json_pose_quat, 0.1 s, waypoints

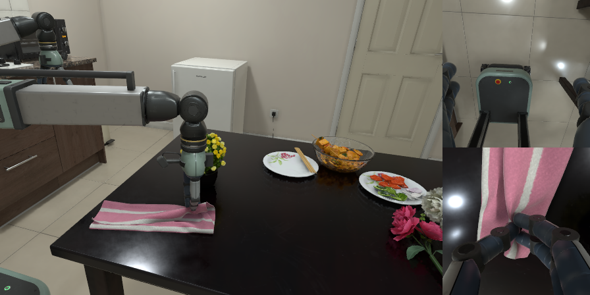R 238 -788 48, -5 -1 -100, 88 47 -5, 0, tips 0 -5 146, 12 5 148, -12 6 147. L 585 -80 191, 0 0 -100, 0 -100 0, 126, tips 0 75 145, 12 -74 147, -12 -74 147. Camera -311 -1002 469, 88 24 -41, 28 -96 4
{"right": {"position": [0.238, -0.788, 0.048], "rotation": [0.019, -0.515, -0.857, 0.016], "gripper": 0.000, "thumb": [0.000, -0.005, 0.146], "index": [0.012, 0.005, 0.148], "middle": [-0.012, 0.006, 0.147]}, "left": {"position": [0.585, -0.080, 0.191], "rotation": [0.001, -1.000, 0.000, 0.000], "gripper": 0.126, "thumb": [0.000, 0.075, 0.145], "index": [0.012, -0.074, 0.147], "middle": [-0.012, -0.074, 0.147]}}

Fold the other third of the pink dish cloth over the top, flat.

{"right": {"position": [0.235, -0.789, 0.059], "rotation": [0.059, -0.526, -0.846, 0.067], "thumb": [0.000, 0.007, 0.141], "index": [0.012, -0.005, 0.143], "middle": [-0.012, -0.003, 0.144]}, "left": {"position": [0.586, -0.080, 0.191]}}
